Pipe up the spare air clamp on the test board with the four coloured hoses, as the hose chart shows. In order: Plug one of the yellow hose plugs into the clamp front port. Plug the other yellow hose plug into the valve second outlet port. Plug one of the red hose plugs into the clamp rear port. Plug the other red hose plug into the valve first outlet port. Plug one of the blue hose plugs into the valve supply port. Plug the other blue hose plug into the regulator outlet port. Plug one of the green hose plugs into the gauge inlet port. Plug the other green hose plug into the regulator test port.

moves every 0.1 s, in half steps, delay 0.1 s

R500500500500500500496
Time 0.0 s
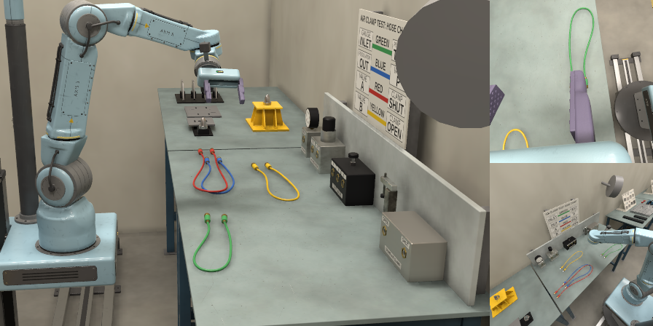C517 R482586669513557419402495480072e405540674

R508510514508500502500
R519526536518500504493
R533544561532500505500
R543558583542498505494
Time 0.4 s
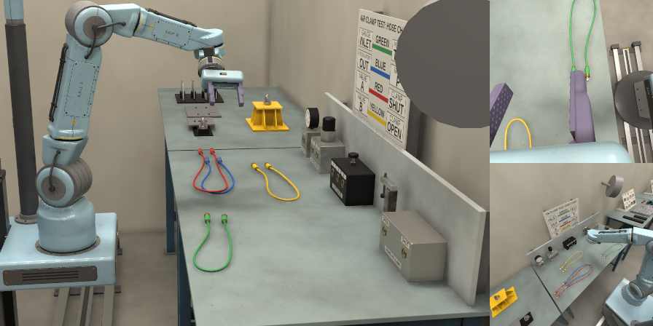C517 R485590675512565425402495480061e408541673

R552566595548498507500
R552568601552498509493
R552568601554498509500
R552566601552498509493e590542482
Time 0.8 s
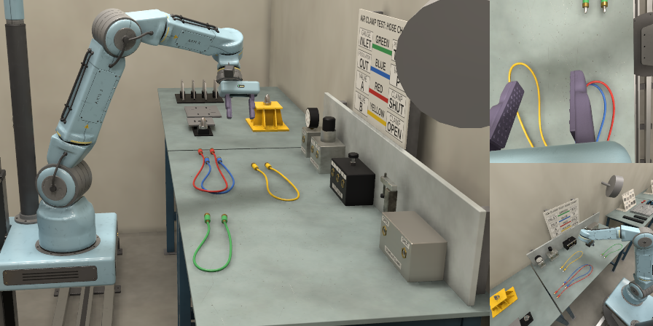C517 R495604696508588453403496477049e425546672

R554566605552498511500
R554566601554498511493
R552566605554498509500
R552564603554498511493
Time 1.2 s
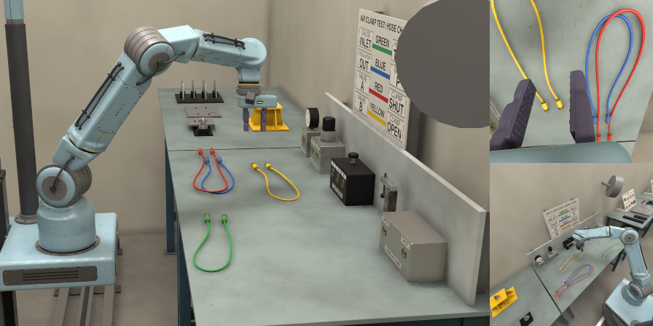C517 R507618718500600491404497474036e444556669

R552564605554496511500
R552562603550496511500e588590494
R548564599544498509500
R545568585534498507497
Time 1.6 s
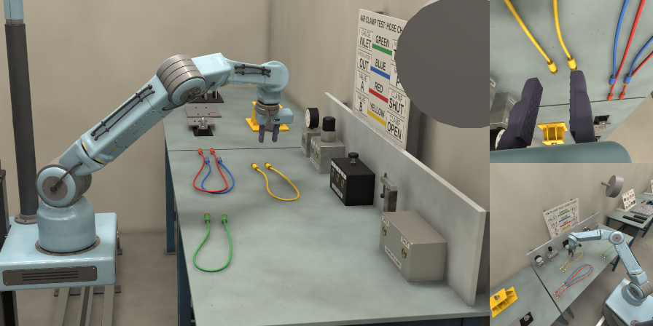C517 R518632741490596528404499470029e464573668

R533560567522498504500
R525550546510498502500
R512528522
R506512508
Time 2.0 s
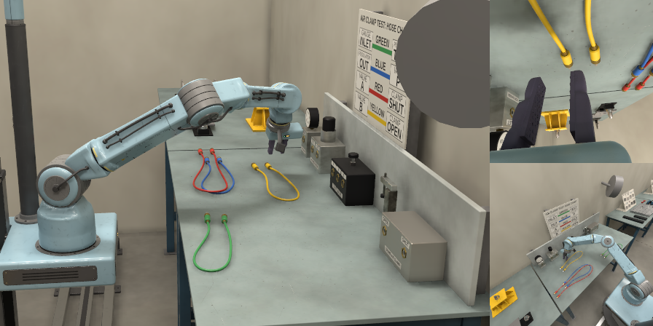C517 R524643754486591540405499469026e475588673

hold
hold
R494512516494504498500
R491524532486506496500
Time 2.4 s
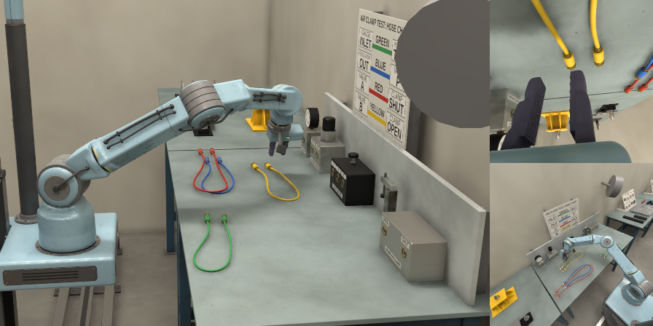C517 R524645755488591539405500470026e475590676

R487532542482508494500
R487534540482508494500
R489534536486506496500
R491536530490506496500
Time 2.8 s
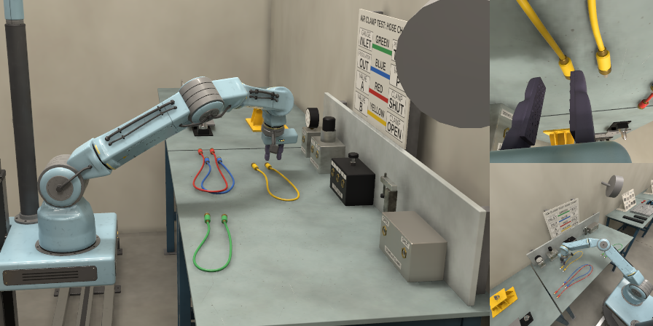C517 R521652763492596528403500475026e474590685

R494532520
R496526514
R498524508
R498520506
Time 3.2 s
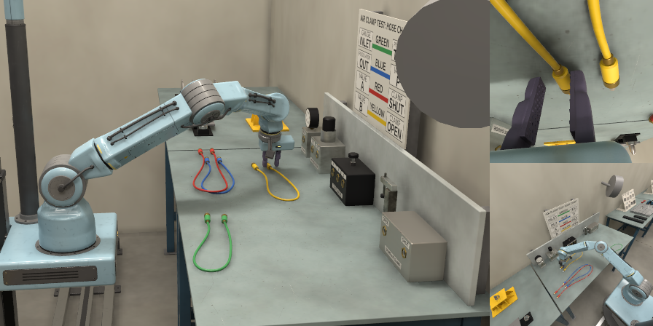C517 R520658768494597525403500477026e475592691

R498512506
hold
hold
R502506502500500500473
R504506502
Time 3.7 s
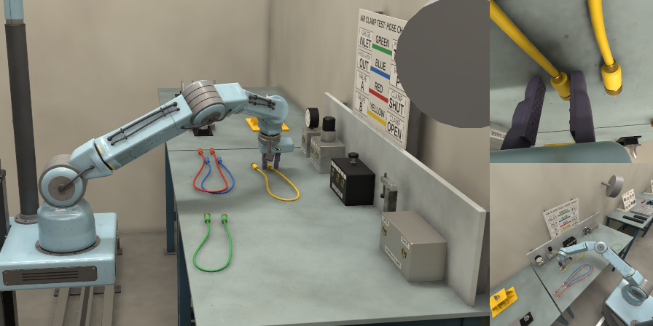C517 R520660768494597525403500477026e475593691

hold
hold
hold
hold
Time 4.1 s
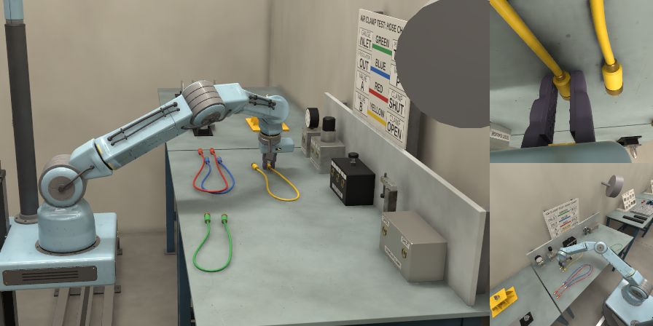C517 R520660768494597525403500477013e475593692

R502506502
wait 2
R504474492
R506442482500504500500
R507418470502508500500e486464476
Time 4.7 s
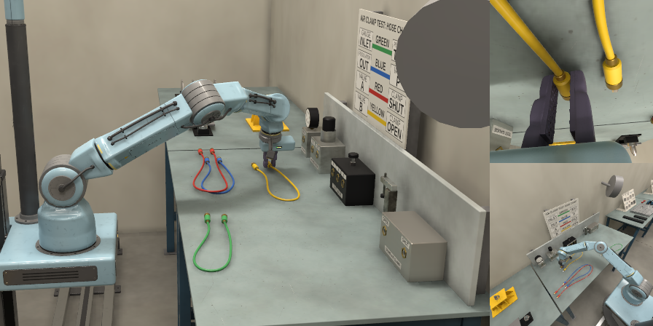C517 R521656767494597525403500478013e475592691

R511414460502510500500e483462468
R515418448502514502500
R515420442502518502500
R517428432502520500500
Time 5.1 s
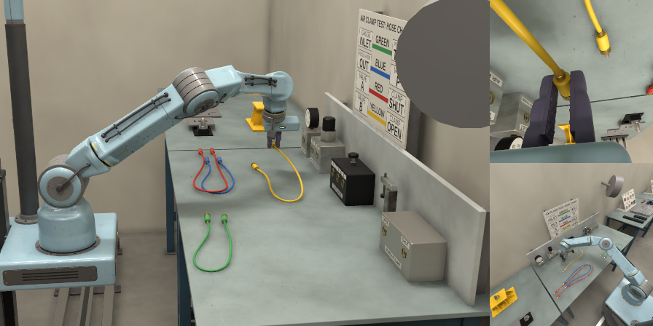C517 R524638757496596527401500487013e471584685

R519432422504524500500
R521438416504526500500
R524442410504528500500
R526446404504530500500
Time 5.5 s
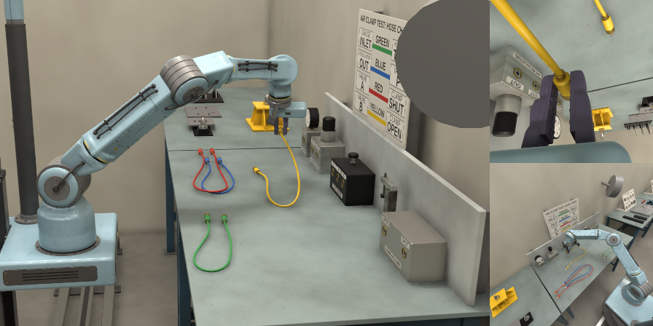C517 R528623740502595530400500506013e465575674

R528450400504534500500e477478444
R530456397504536500500
R532466395504538498500
R534478393504542498500
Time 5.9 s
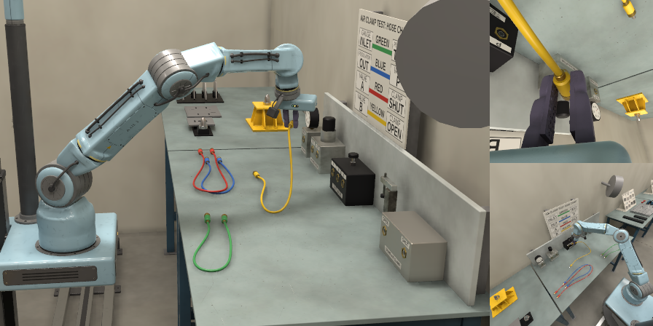C517 R535613718511594532405500532013e459569662

R538490391504544498500
R542508393504546498500
R544522395504548496500
R544536397502552496500
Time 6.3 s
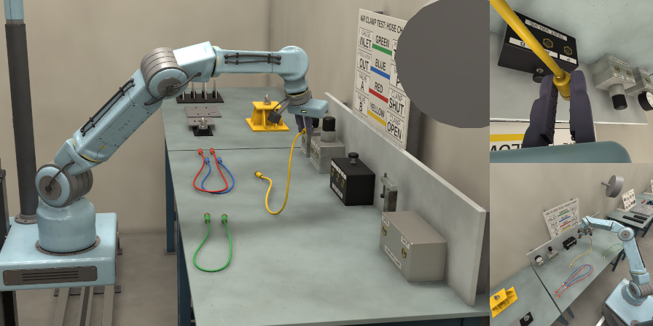C517 R544612694523593529421500562013e455567653

R546546401502552496500e505514468
R544550407502550496500e511520470
R546554403502552496500
R542550409502550496500
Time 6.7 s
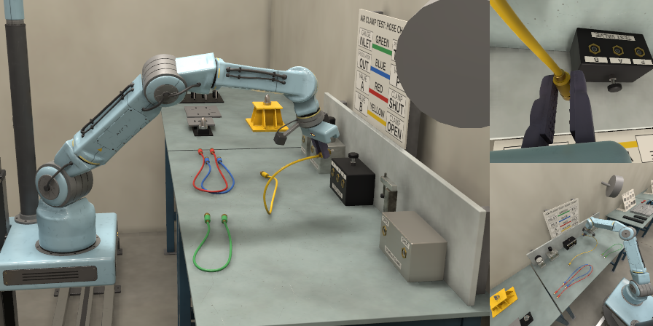C517 R554622672535592519451500587013e456570646

R541548413500546496500
R533538431500536496500
R523526454500526498500
R512512478498514498500
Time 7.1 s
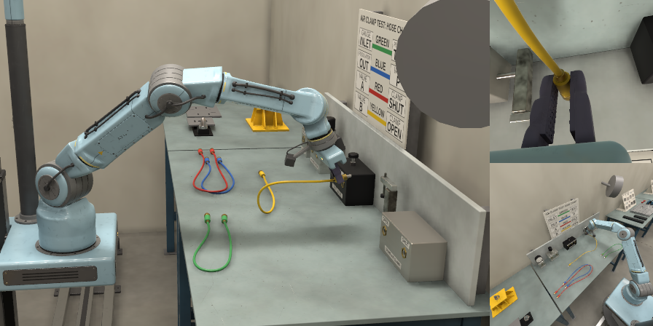C517 R562632655541591509481499598013e460575643

hold
R500500502500500500500
hold
B500499500
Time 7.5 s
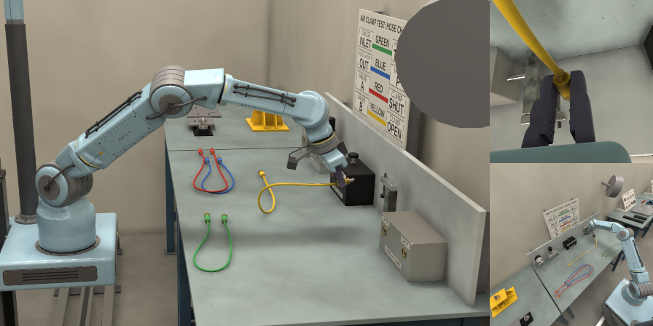C517 R563633653542591506485500599013e461576643

B500492500
B500479500
B500465500
B500454500
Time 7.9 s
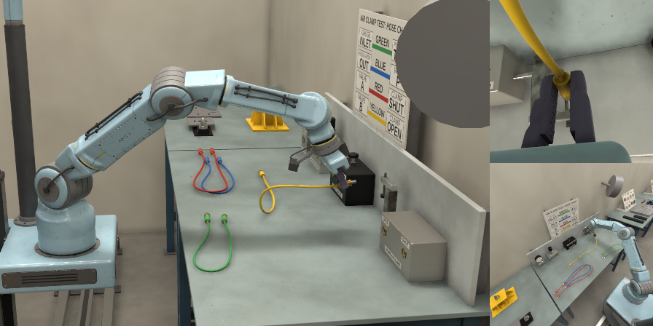C517 R564633645542591506485500599013e462576635

B500446500
B499444500
B499445500
B500452500
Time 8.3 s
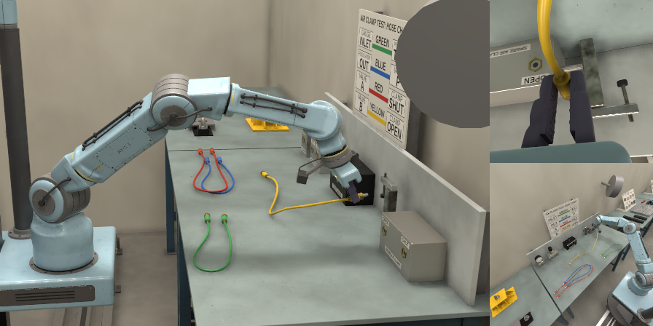C517 R567633624542591507485500599013e465576617

B500461500
B500474500
B500488500
hold
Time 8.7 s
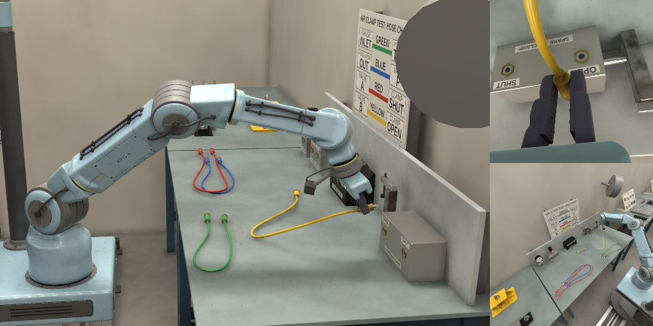C517 R570633609542591507485500599013e468576599

hold
hold
hold
hold
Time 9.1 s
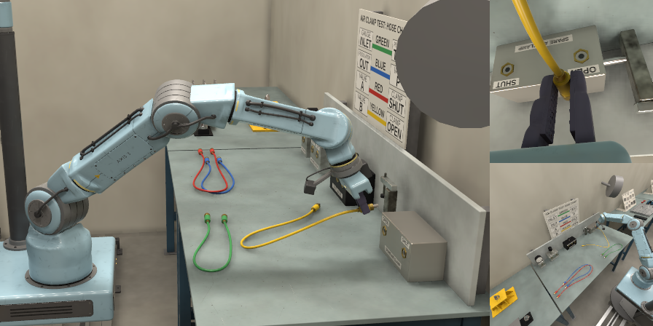C517 R570633610542591506485500599013e468576599

hold
hold
hold
hold
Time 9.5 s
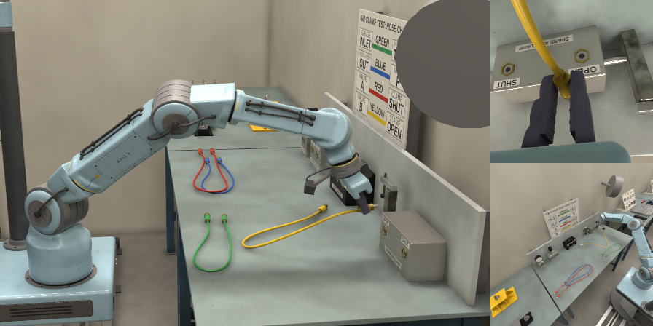C517 R570633609542591506485500599013e468576599

hold
hold
hold
hold
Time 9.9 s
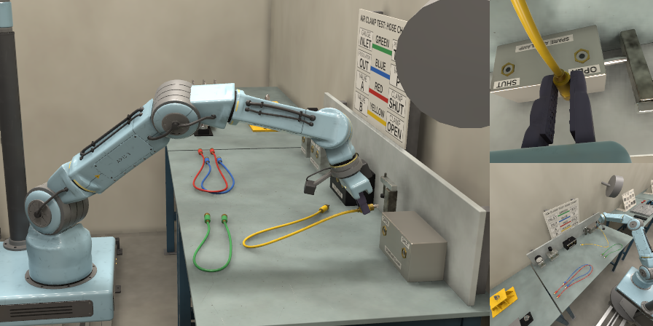C517 R570633609542591506485500599013e468576599

hold
hold
hold
hold
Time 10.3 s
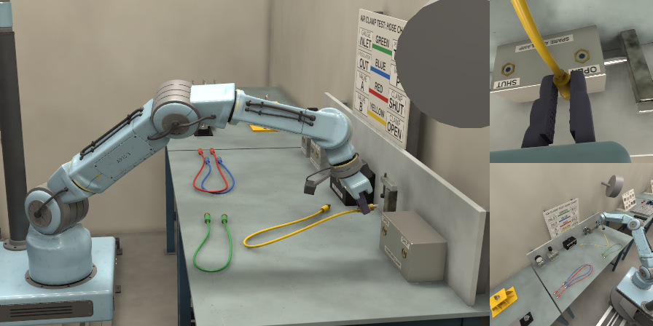C517 R570633609542591506485500599013e468576599

hold
hold
hold
hold
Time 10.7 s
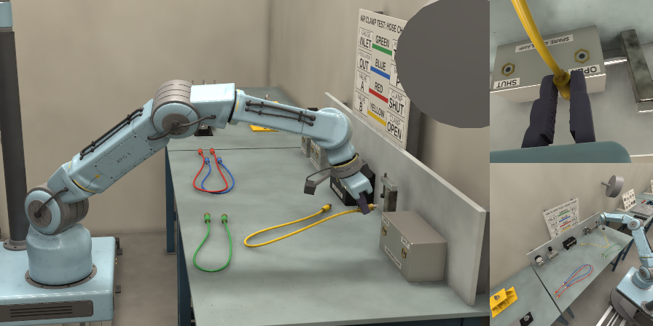C517 R570633609542591506485500599013e468576599

hold
hold
hold
hold
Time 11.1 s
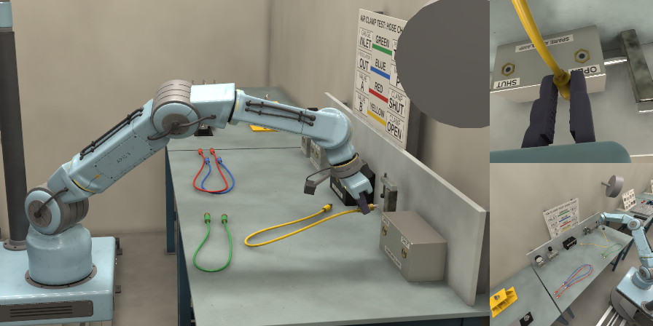C517 R570633609542591506485500599013e468576599

hold
hold
hold
hold
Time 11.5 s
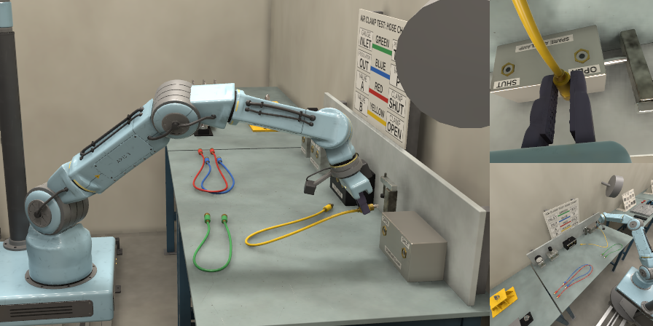C517 R570633609542591506485500599013e468576599

hold
hold
hold
hold
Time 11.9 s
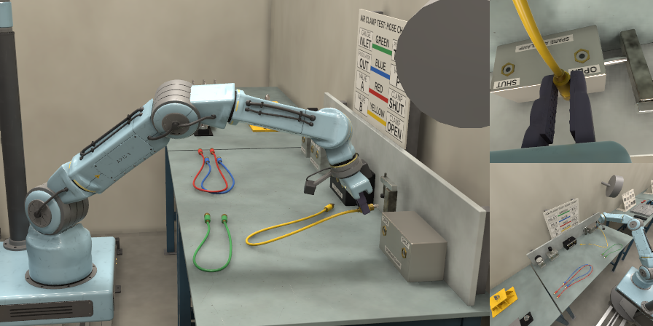C517 R570633609542591506485500599013e468576599

hold
hold
hold
hold
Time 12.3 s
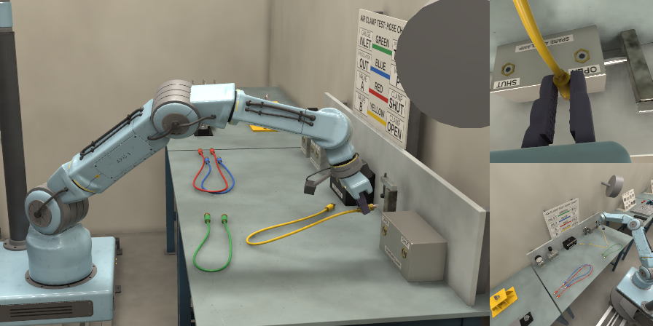C517 R570633609542591506485500599013e468576599

hold
hold
hold
hold
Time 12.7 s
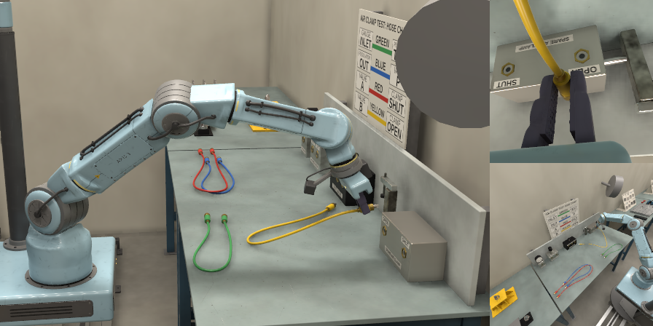C517 R570633609542591506485500599013e468576599

hold
hold
hold
hold
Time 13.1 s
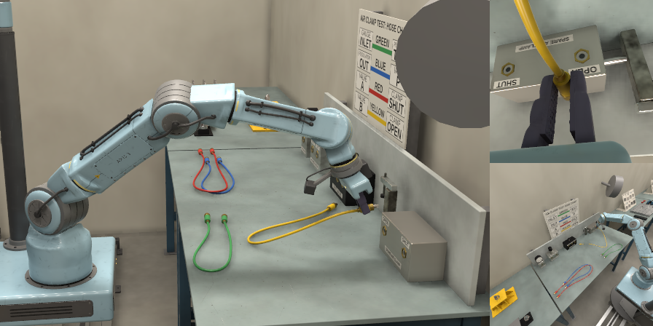C517 R570633609542591506485500599013e468576599

hold
hold
hold
hold
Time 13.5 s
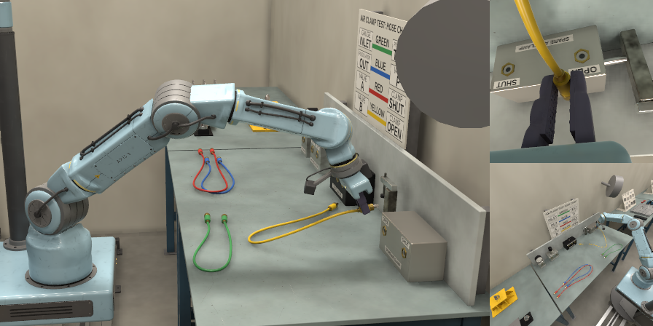C517 R570633609542591506485500599013e468576599

hold
hold
hold
hold
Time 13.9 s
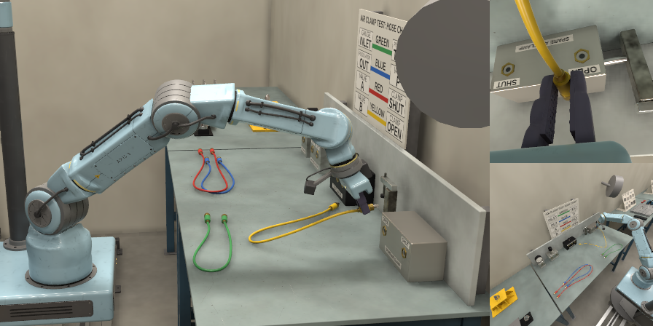C517 R570633609542591506485500599013e468576599

hold
hold
hold
hold
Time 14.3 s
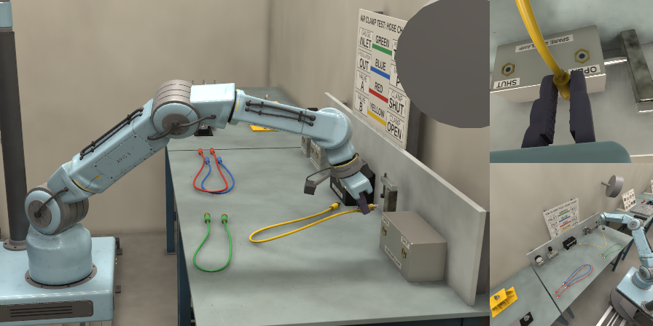C517 R570633609542591506485500599013e468576599

hold
hold
hold
hold
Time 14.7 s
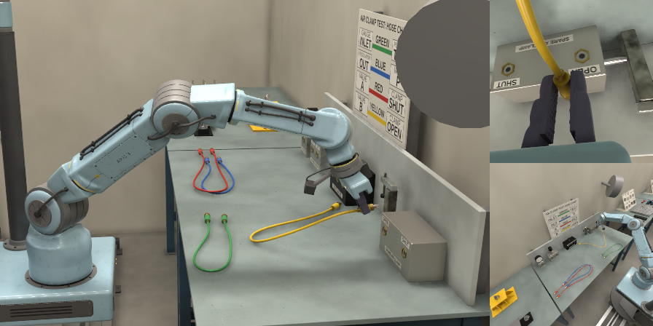C517 R570633609542591506485500599013e468576599

hold
hold
hold
hold
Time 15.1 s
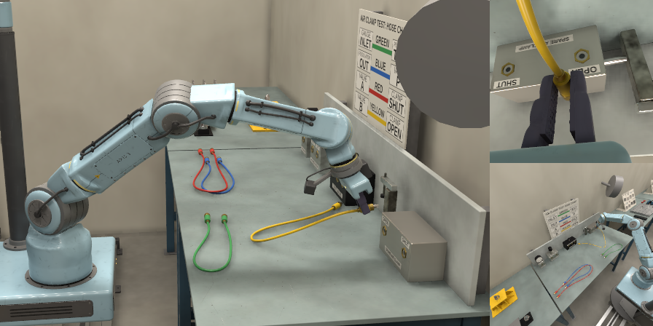C517 R570633609542591506485500599013e468576599

hold
hold
hold
hold
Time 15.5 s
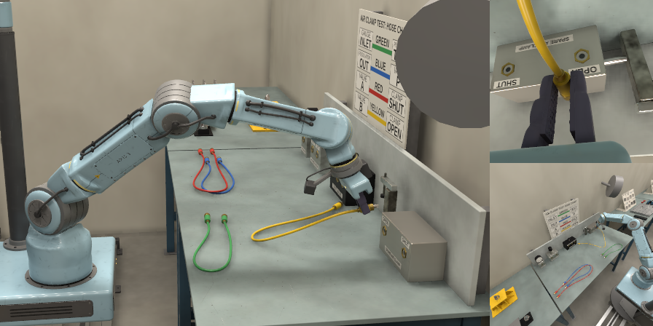C517 R570633609542591506485500599013e468576599

hold
hold
hold
hold
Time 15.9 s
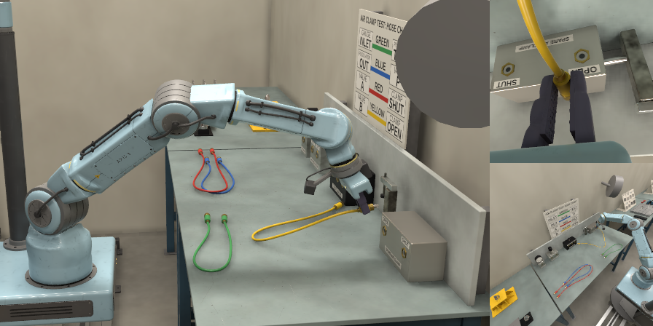C517 R570633609542591506485500599013e468576599

hold
hold
hold
R502526508498500510500
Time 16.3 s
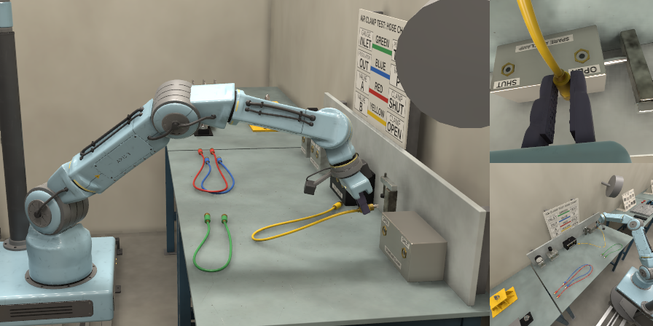C517 R570633609542591506485500599013e468576599

R504554514496500520500
R508570518496500524500
R508564516496500522500
R516542514496500516500
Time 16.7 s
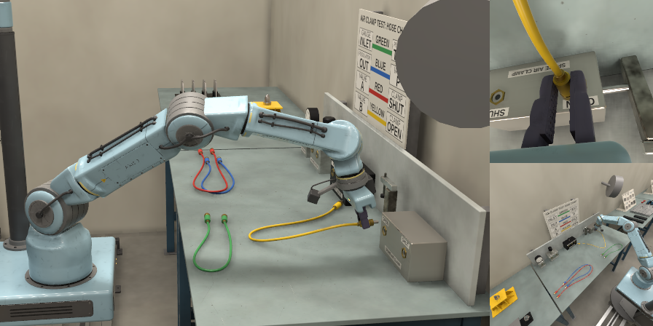C517 R571644612529596505485500599013e474583603

R524518510
R524504506500500502500
R522502504
hold
